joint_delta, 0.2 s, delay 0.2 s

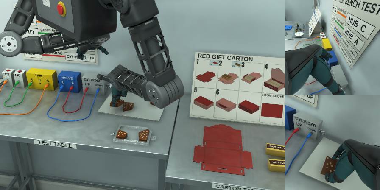R joints 10 23 -83 101 -14 -48 66, 215 87 62, -12 18 -98, 85 53 -1, 29, tips 14 16 124, 15 76 125, 6 45 63, -10 43 56. L joints -44 2 -32 137 -66 -105 155, 213 240 254, 56 27 -78, 57 -81 13, 96, tips 15 12 123, 21 -106 124, 4 -106 125, -13 -107 122. Torso joints 629. Base. Camera -627 -1074 920, 57 65 -50, 76 -66 0

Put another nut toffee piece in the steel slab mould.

R331507577536258354761485t501509499i501492499m500500500r500500500 L500500500499500500501500 B500500500
